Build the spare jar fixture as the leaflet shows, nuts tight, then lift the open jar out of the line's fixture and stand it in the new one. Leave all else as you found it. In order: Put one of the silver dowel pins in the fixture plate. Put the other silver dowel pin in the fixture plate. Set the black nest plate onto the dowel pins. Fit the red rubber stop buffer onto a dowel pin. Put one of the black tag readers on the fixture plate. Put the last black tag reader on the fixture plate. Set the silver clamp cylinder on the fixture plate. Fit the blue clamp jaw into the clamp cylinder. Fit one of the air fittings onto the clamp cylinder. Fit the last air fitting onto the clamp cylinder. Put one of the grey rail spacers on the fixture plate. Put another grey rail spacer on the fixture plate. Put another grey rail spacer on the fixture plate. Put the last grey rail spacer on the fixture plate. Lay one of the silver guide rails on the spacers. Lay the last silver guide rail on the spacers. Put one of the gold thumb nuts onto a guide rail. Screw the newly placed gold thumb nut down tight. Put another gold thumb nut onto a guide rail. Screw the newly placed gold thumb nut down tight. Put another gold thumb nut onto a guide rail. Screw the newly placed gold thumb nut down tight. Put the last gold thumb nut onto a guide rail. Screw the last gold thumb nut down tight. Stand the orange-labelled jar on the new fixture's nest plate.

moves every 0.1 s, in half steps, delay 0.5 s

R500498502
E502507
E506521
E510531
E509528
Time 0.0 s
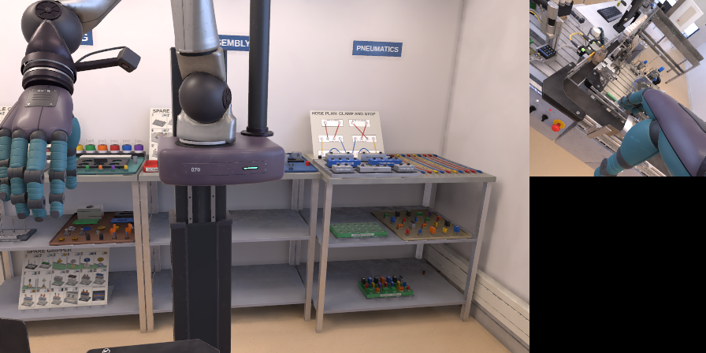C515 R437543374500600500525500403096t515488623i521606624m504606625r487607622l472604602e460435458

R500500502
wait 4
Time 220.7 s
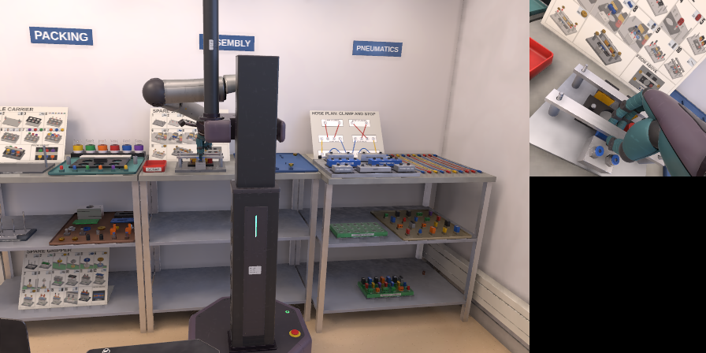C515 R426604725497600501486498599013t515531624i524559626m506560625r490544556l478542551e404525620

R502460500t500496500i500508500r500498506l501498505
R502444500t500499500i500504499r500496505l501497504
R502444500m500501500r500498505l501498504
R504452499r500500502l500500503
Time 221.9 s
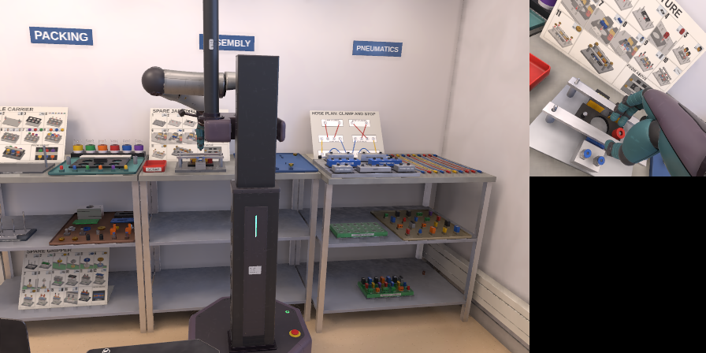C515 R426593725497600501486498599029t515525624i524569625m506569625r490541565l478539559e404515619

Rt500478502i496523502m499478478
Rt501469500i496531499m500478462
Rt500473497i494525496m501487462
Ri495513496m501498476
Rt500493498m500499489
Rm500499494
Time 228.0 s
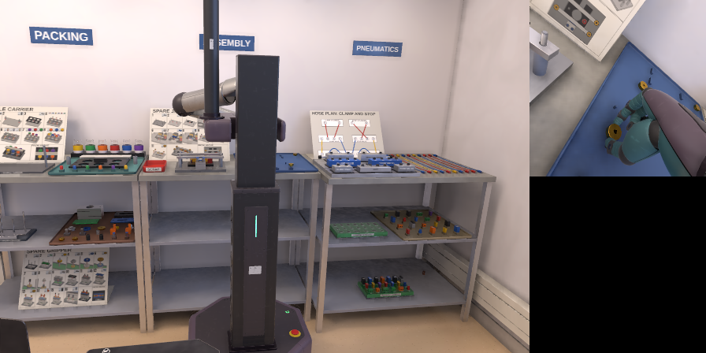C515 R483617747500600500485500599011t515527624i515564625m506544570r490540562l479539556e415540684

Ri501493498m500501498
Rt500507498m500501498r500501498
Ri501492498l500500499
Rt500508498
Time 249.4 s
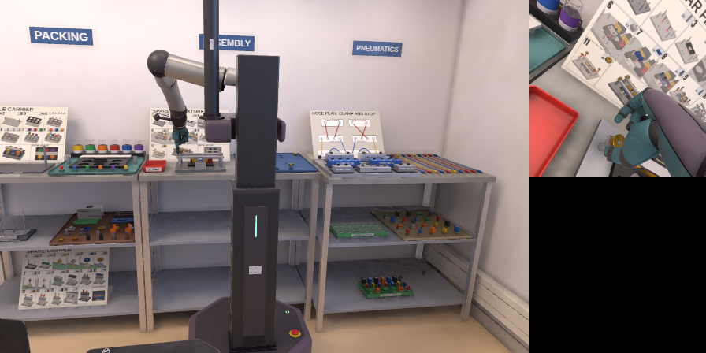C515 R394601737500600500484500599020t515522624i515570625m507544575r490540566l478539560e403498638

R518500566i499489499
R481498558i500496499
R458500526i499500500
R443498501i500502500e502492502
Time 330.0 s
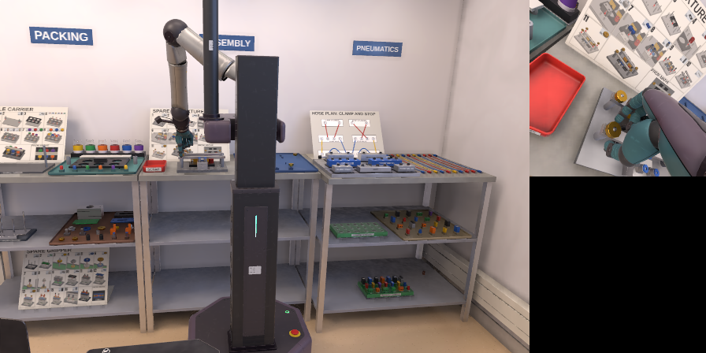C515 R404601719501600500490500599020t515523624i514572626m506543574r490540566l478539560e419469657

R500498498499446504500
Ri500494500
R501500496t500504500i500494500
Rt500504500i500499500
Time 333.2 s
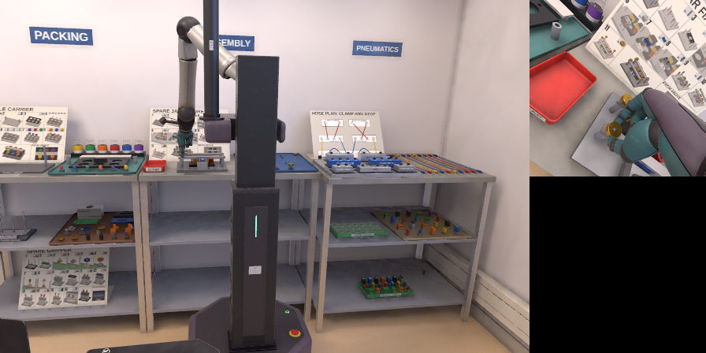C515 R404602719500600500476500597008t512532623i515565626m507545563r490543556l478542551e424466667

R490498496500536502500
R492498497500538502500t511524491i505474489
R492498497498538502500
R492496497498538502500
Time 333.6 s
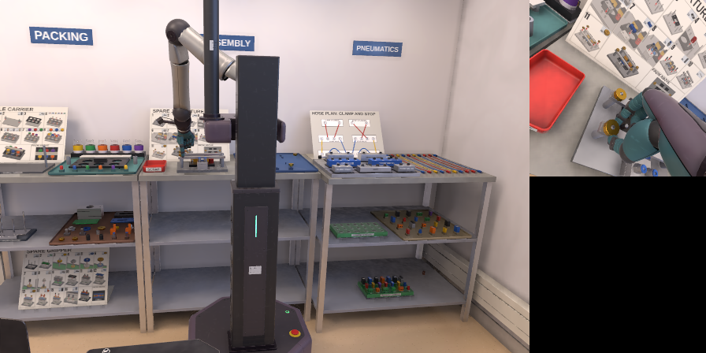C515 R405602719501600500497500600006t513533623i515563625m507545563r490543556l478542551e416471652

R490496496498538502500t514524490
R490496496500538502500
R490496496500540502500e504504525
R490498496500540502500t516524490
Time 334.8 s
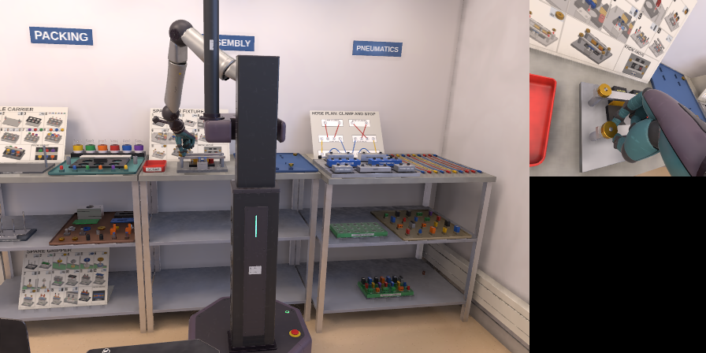C515 R407602719501600501533499594000t508542620i520559624m507545563r490543556l478542551e419470662

R496490489t503468508i499518501m500499506r500498505l501499505
R491490491t504463508r500500503l500499503
R489498490t507461507m500501506r500500502l500500502
Rt510472502l500500502
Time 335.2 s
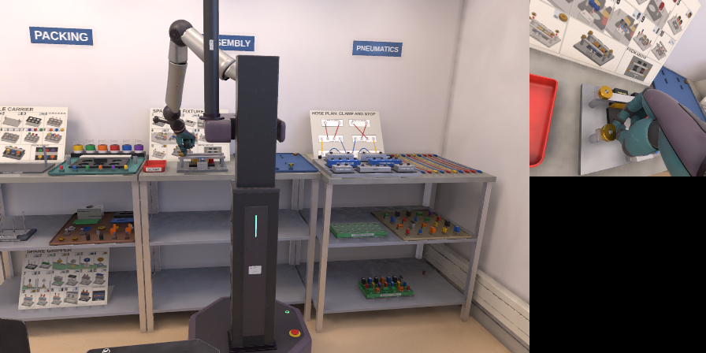C515 R406602720501600501532499595000t510552616i516557624m507545564r490542557l478541552e419470662

Rt502497500r500500502
Rt499508500r500500502
Rt497511500l500500501
hold
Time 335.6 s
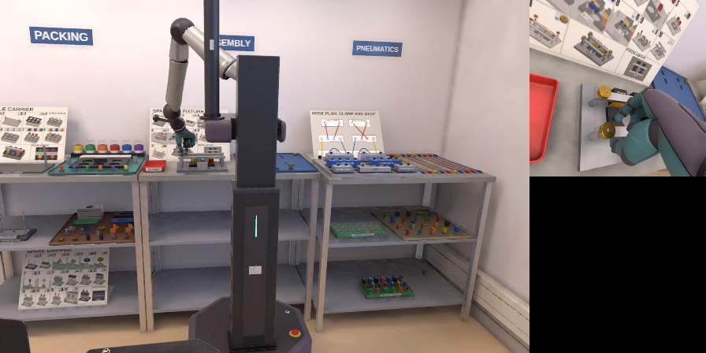C515 R405600718501600500532500595026t514518624i515574625m507544571r490541563l478540557e420468662

R500498498500484500500t500505500i500497500l501499501
R496498499500458502500t500504500
R492498501500436502500t500506499i500494499m500500499r500500499
R494498497500434502500t500502500i500499500r500500501e468522418
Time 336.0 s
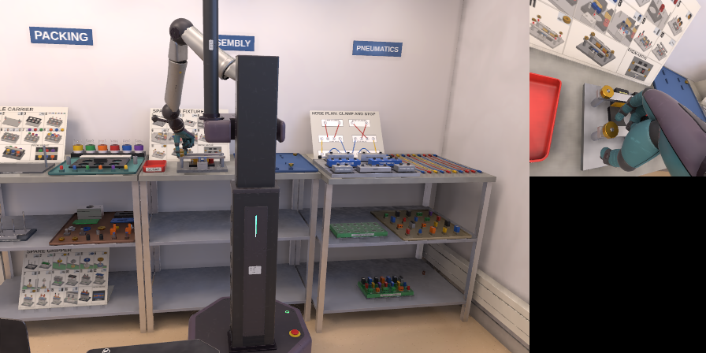C515 R405600719501600500532500595027t516516624i515574625m507544575r490540566l478540558e420469662

R503498494498446500500t501509498i501491498m500500499r500500499l500500499
R509500493496456497500t500499500i500501500m499500500r500500501l500500501
R509500495498462498500i500503501
R504500499500462500500i499505501m500500501l500500501
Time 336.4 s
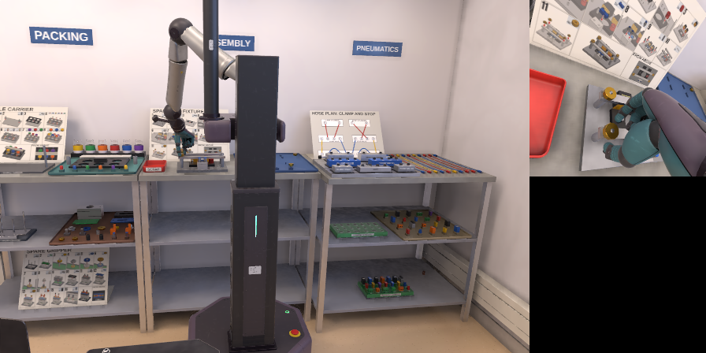C515 R404600720500600501515499599020t515522624i515571625m507544574r490540566l479539559e419469658

R500500498500460502500
R498498498500444502500r500500499
R498496500500428502500
R498496500500430502500t500504500i500496500
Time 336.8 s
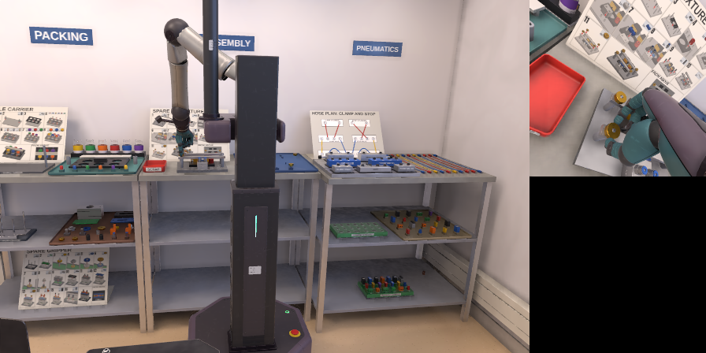C515 R405600719501600500488500599017t515524624i516570625m506544574r490540566l479539560e419468657

R498498500
Ri500496500
R501500496500490502500t500503500i500496500
Ri500496500
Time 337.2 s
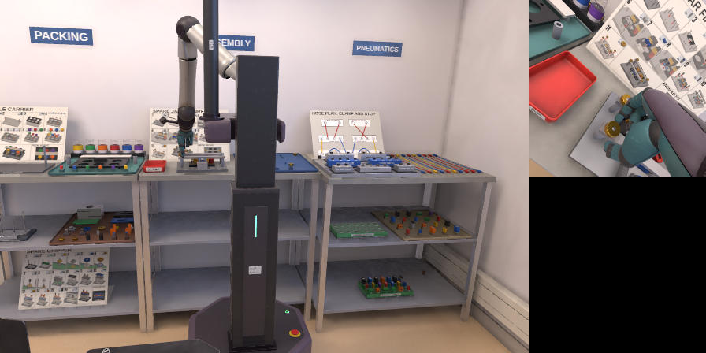C515 R405601719501600500461501592020t515523624i515571625m506544574r490540566l479539560e429464674

Rt500503500i500495500
Ri500501500
Rt500500501i500501500
R502500498t501509498i502488497m500500498r500500499l500500499
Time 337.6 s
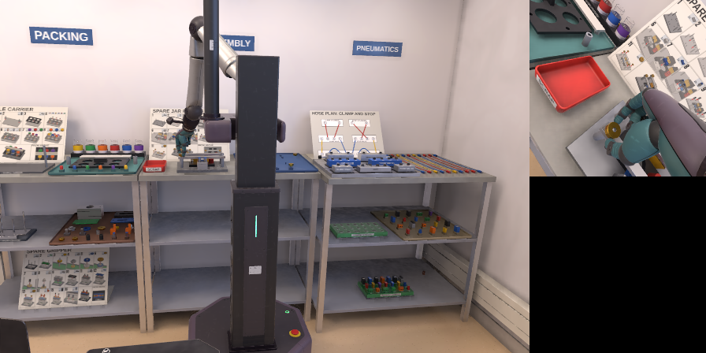C515 R404601719501600500443500582014t515527624i515567625m507544574r490540566l479539560e436463683

Rt501519494i503477493m500500497r500500497l501500497
Rt502526489i505471488m500500497
Rm500500497r500500497l501500497
Rt503526490i505472489m500500497r500500497l501500497
Rm500500497r500500497
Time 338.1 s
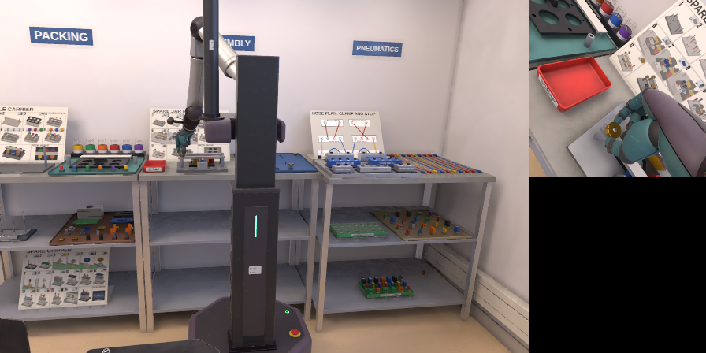C515 R404601719500600500442500582012t515529624i515567626m507544574r490540566l479539560e436464684

Rm500500497r500500497l500500498
R503498496500508500500m500500497r500500497l500500498
R503498496500518500500
R503498496500528500500m500500497r500501498l500501498
R501498496500534500500
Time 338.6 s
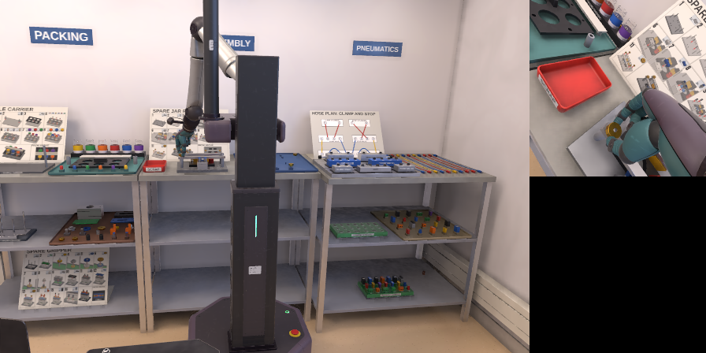C515 R404601719500600500442500582009t515530624i516564625m507544569r490540561l479539555e436464684

R503500496500538500500
R503500496500538500500t506526490m500501498r499501499l500501499
R505500497500540500500
R505500497500538500500
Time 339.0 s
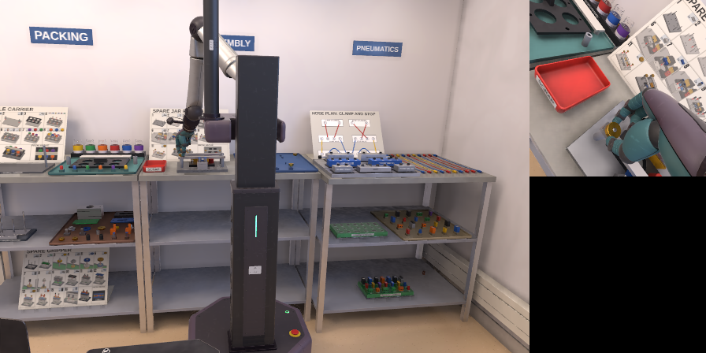C515 R404601719500600500447500585009t515530624i517564626m507544566r491540558l479539553e434464681

R503500496500538500500t508526490r500502499l500501499
R501500496500538498500e437538383
R505502495498538498500e424562349
R503504494498536500500t509526490
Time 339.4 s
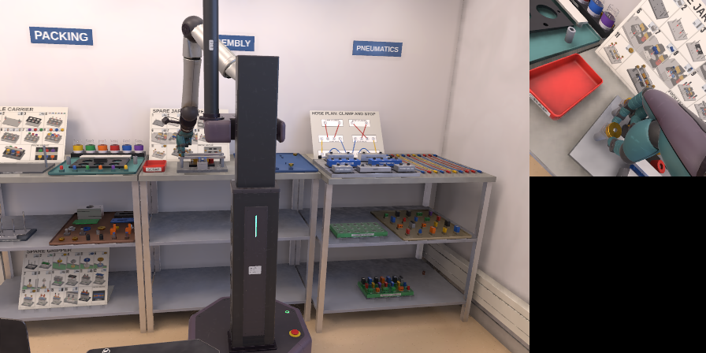C515 R404601719500600500465500594009t512531623i518564626m507545563r490541557l479541552e427465672

R499500496500532502500
R484494496503530505500t509521492e436682275
R480490497504532503500e462676314
R482492497504534503500e484652366
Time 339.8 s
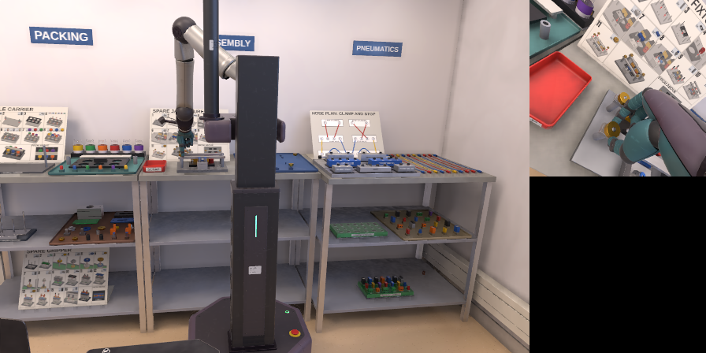C515 R405601719500600500485500599008t512531623i518564626m507545563r490543556l478542551e418470656

R484492498502536500500
R484492498502538500500t505520492
R486494498502538500500
R486494498502538502500
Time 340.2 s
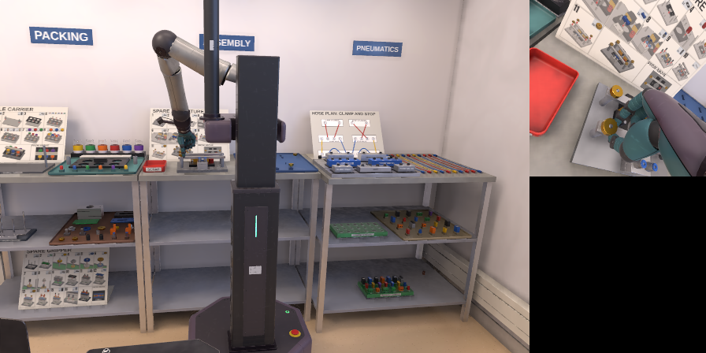C515 R407602719501600499504501600002t514536622i517560625m507545563r490543556l478542551e407493625

R488494498502538502500i503475488
R488494498500538502500t511518493
R490494498500536502500t510518493
R490494496500526502500
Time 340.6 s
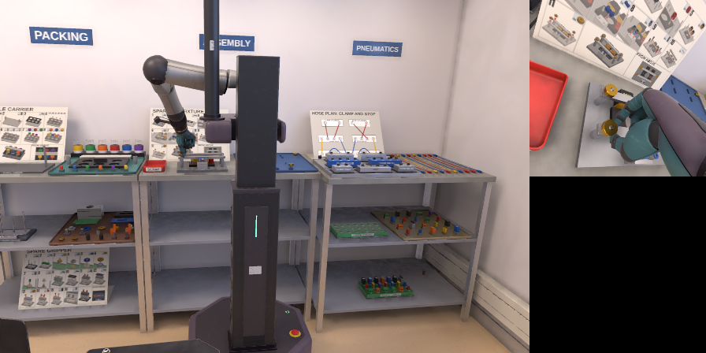C515 R406602719501600499524500597001t510537622i517561625m507545563r490543556l478542551e406510612

hold
R492494497
R502498498500500500500
hold
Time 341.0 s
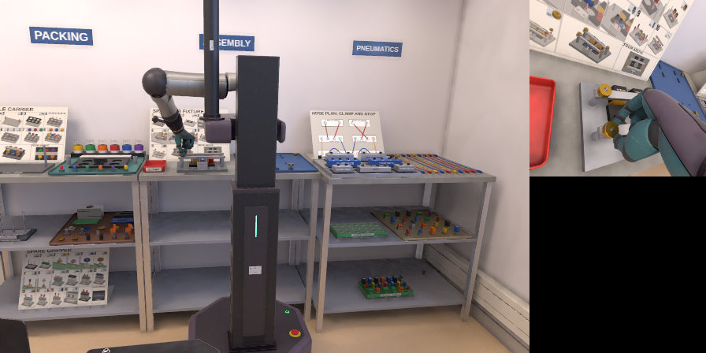C515 R405602719501600500543500590000t506538621i517561625m507545563r490543556l478542551e406518611

hold
hold
hold
hold
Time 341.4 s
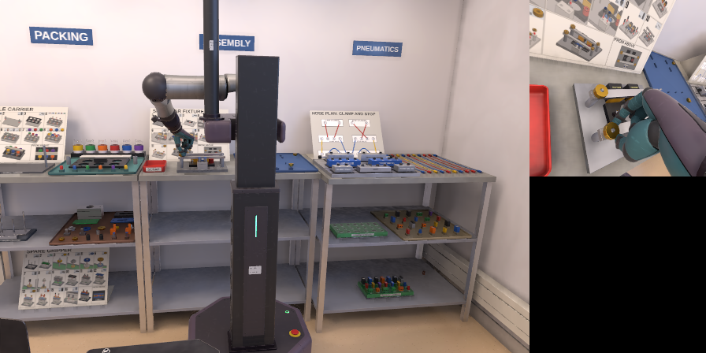C515 R405602719500600501551499586000t504539621i518561625m507545563r490543556l478542551e406520611

R493494495498508502500t513521490i503471485
R487492494496516501500t513523490i503469484
R487492494496524501500
R487492494498526502500i504468483
R489494494498526502500
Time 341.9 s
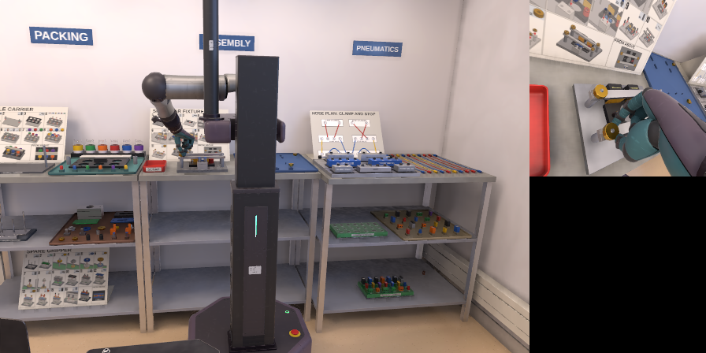C515 R405602719500600501550499587000t504540620i518560625m507545563r490543556l478542551e406520611

R491494495498526500500
R491494493498526500500
R493494493498526500500
R502498498500500500500
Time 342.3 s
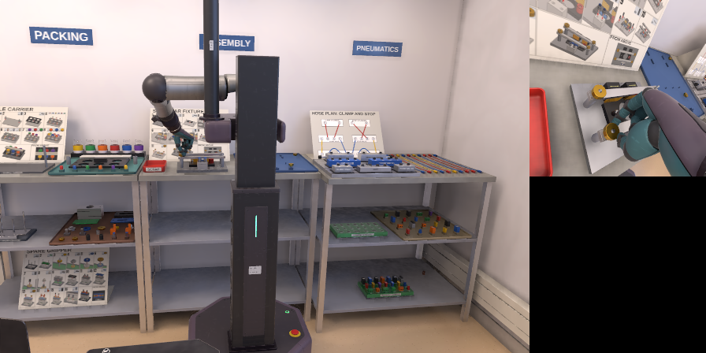C515 R405602719500600500559500581000t502543619i518561625m507545563r490543556l478542551e406521612

hold
hold
Rt508508497i505471485
hold
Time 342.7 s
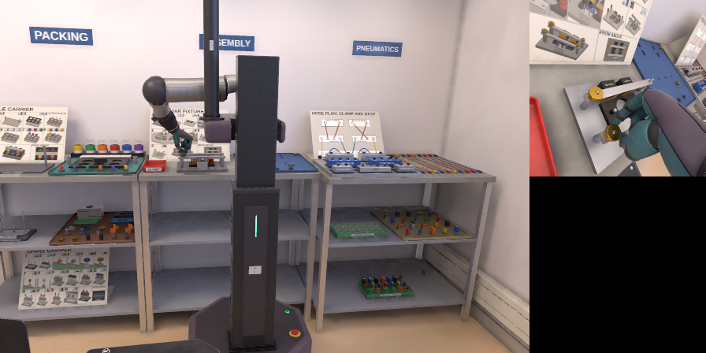C515 R405602719500600501569499573000t499545618i518562625m507545563r490543556l478542551e405524614

Rt509508497
R494498489t508503499i504478488m500499501r500500501l500500501
R494494489t506486506i500497497m500498506r500497503l501497503
R494492489t503469508i498516501m500498509r500497506l501498505
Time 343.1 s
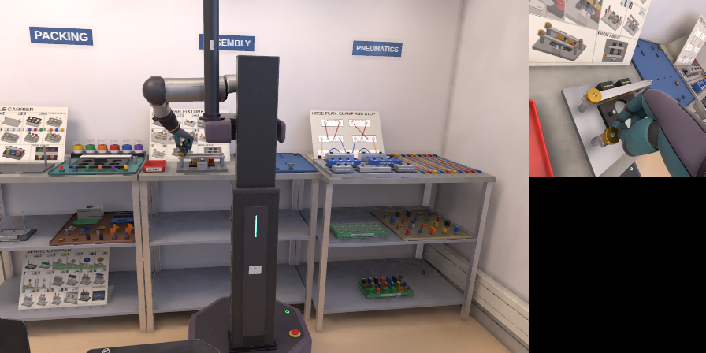C515 R406602720501600501567499574000t509556615i517554624m507546562r490543556l478542551e405523614

R493492491t503465509i498520502m499499510r500499505l501498507
Rt503460509r500500504
R485494492t505456509
Rt507451508m500500501r500500502l500500502
Rt509447506r500500502
Rt511444504r500500502
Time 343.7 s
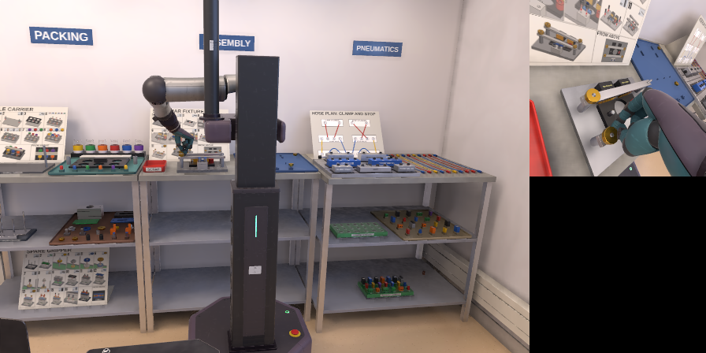C515 R406601720501600501567499574000t510552615i516561624m507543569r490540560l479539555e405522614

Rt508445503r500500502
Rt511448502
Rt514450501
Rt512477499
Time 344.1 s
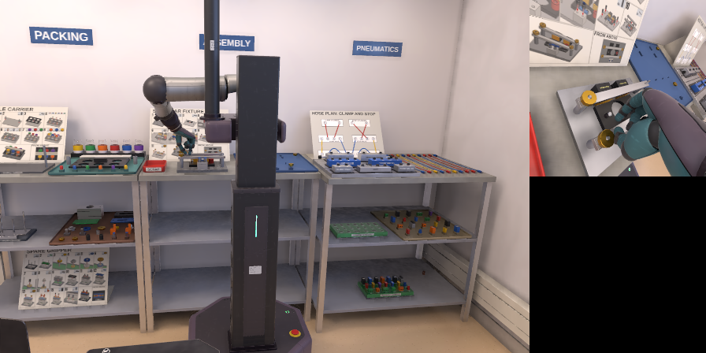C515 R408600721501600501567498574000t512545618i515574626m506544574r490540564l479539559e405522614

R504500503500500500500t498516502
Rt494525502
Rt495521501
Rt496511499
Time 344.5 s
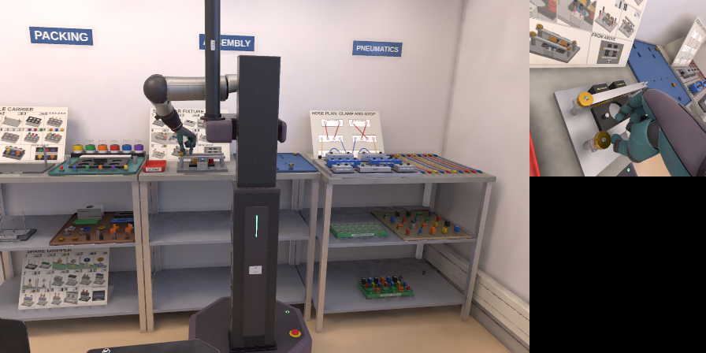C515 R405600719500600501566500575041t517503624i515574626m506544574r490540566l479539560e406522613

hold
hold
R493500493498488500500t499499500i500498500
R485500490498476502500t500505499i501491498r500500499l500500499
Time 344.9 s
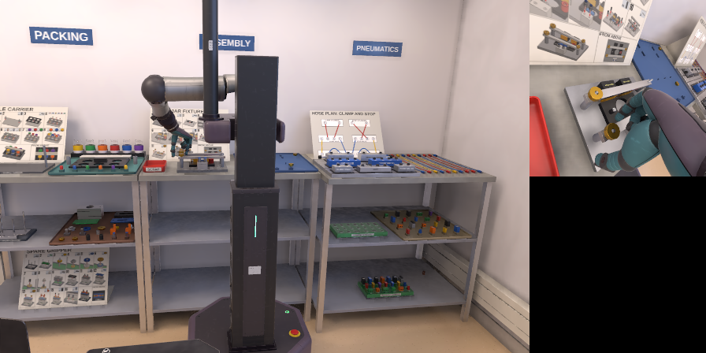C515 R404600719500600501566499575032t518512625i515574626m506544574r490540566l479539560e405522613

R486500488498468502500t500502500i500498499r500499500l501500500e505486481
R493500493498464502500t500508499i500491498m500500499r500500499l500500499
R497498495500462500500t501516497i502483496m500500497r500500497l500500498
R498498498500464500500t501516496i502481495l501500497
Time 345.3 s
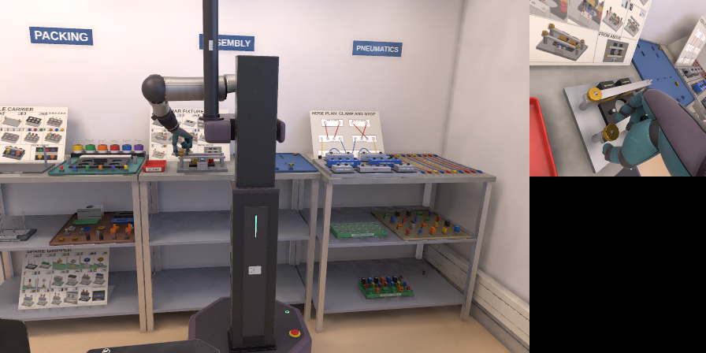C515 R404600719500600501566499575025t515519624i515574626m506544574r490540566l479539560e405521613

R499500496500474500500t502517495i504477493m500500497r500500497l501501497
R497502495t501514495i504475491m500500497r500500497
Rm500500497r500500497l500500498
Rt500516494i504472490m500500497r500500497l500500498
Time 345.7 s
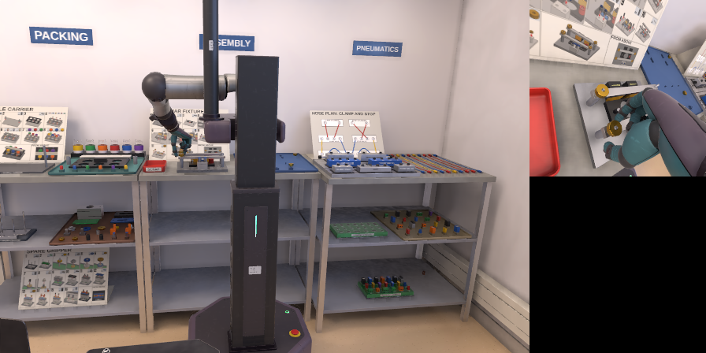C515 R403600718500600499553501585017t515524624i515571625m506544573r490540565l479539559e406518611

R497502495500498502500m500500497r500500497l500500498
Rm500500497l500501498
Rm500500497r500501498l500501498
Rm500501498l500501498
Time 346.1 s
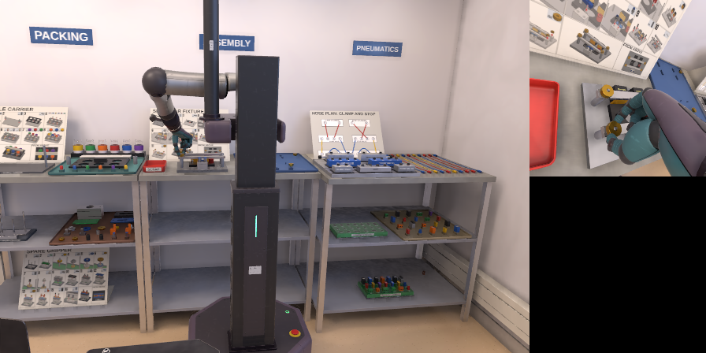C515 R403601718501600499541500591007t517534622i515568625m506544569r490540561l479540556e407515611

hold
Ri505471490m500501499r499501499l500501499
hold
hold
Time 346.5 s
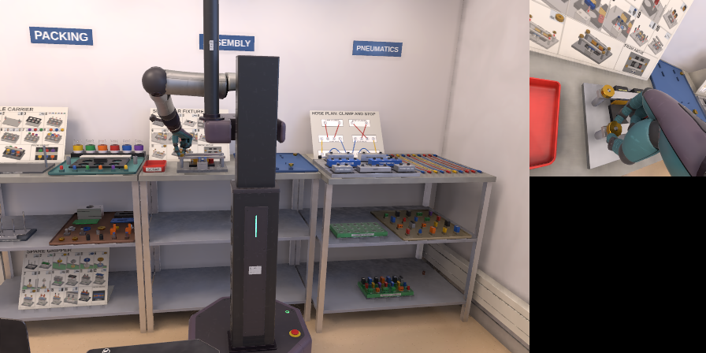C515 R403601718500600500540500592007t517534622i515568625m506544565r490540558l479540553e406515611

Rt499515495r500502499
hold
R495502495500502502500
R495502495500510502500
R495502495500522502500
R497502495500530500500
R497502495498536500500
R497502495498538500500
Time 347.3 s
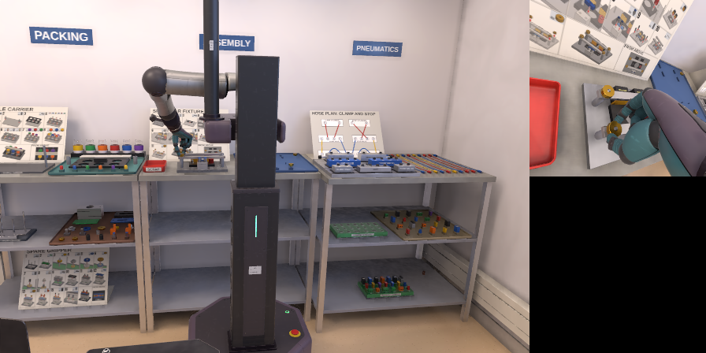C515 R403601718500600500541500591008t516534622i515568625m506545563r490543556l478542551e406515611

R497504495498538502500
R497502493500538502500e496530515
R499502494500538502500t504516494
R499502492500540500500
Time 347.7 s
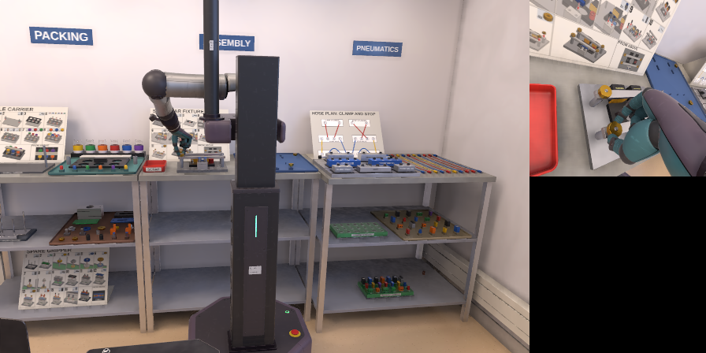C515 R403601718500600500553500585007t514534622i515568625m506545563r490543556l478542551e406519611

R499502492498538500500t506516494i504472489
R499502492498532500500
R502498498500490500500t508516494
hold
